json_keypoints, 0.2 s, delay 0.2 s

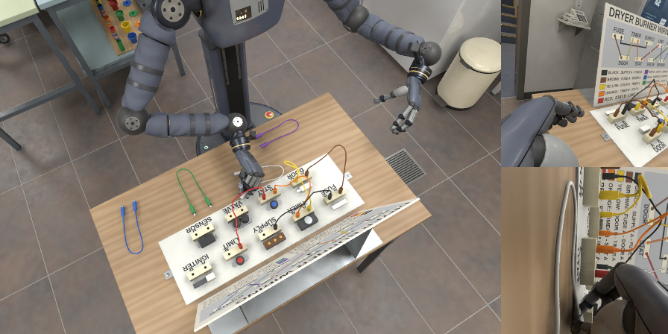R 491 -251 15, 45 -66 -60, 88 45 17, 1, tips 15 35 125, 16 57 126, 7 44 66, -10 40 59, -21 40 53. L 539 236 140, -15 -79 -59, -96 25 -9, 96, tips 15 12 123, 21 -106 124, 4 -106 125, -13 -107 122, -28 -104 102. Camera 941 -442 1131, -42 20 -89, 51 86 -4
{"right": {"points": [437.3, -171.4, 86.5, 482.2, -255.7, 13.1, 500.5, -246.4, 16.5], "thumb": [14.7, 34.6, 124.7], "index": [15.9, 56.8, 126.0], "middle": [6.7, 44.0, 66.5], "ring": [-9.6, 40.1, 58.7], "little": [-21.1, 40.1, 53.2]}, "left": {"points": [557.3, 330.8, 210.2, 482.9, 250.3, 134.4, 594.6, 221.0, 144.6], "thumb": [15.0, 12.0, 123.1], "index": [21.1, -105.7, 124.2], "middle": [4.0, -106.2, 125.3], "ring": [-12.5, -106.9, 121.5], "little": [-28.1, -104.4, 102.2]}}

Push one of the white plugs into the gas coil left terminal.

{"right": {"points": [434.5, -170.9, 106.1, 479.8, -255.0, 32.7, 497.3, -246.1, 36.0], "thumb": [16.4, 45.8, 120.9], "index": [17.5, 46.8, 122.9], "middle": [6.8, 45.2, 62.6], "ring": [-10.6, 41.9, 56.5], "little": [-21.0, 41.1, 51.5]}, "left": {"points": [557.3, 330.7, 210.3, 482.9, 250.2, 134.4, 594.7, 220.9, 144.6]}}
